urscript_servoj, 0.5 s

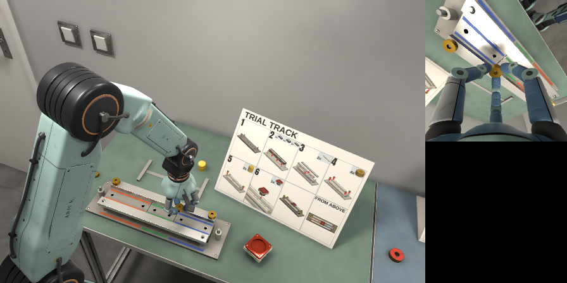R joints 19 18 126 3 32 -125, 363 -125 107, 0 0 -100, -23 97 0, 19, tips 0 -18 146, 15 9 147, -15 8 146. Torso joints 312. Base. Camera -194 -376 1011, 67 20 -71, 34 -94 6
servoj([0.3301, 0.3126, 2.1934, 0.0584, 0.5508, -2.1778])
rq_move(222)
set_thumb([0.000, -0.018, 0.146])
set_index([0.015, 0.009, 0.147])
set_middle([-0.015, 0.008, 0.146])
set_torso([0.312])
set_base([0.000, 0.000, 0.0000])

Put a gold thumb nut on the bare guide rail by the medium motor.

servoj([0.4970, 0.3234, 2.1945, 0.0713, 0.5469, -2.5336])
rq_move(248)
set_thumb([0.000, -0.010, 0.144])
set_index([0.005, 0.003, 0.142])
set_middle([-0.006, 0.002, 0.141])
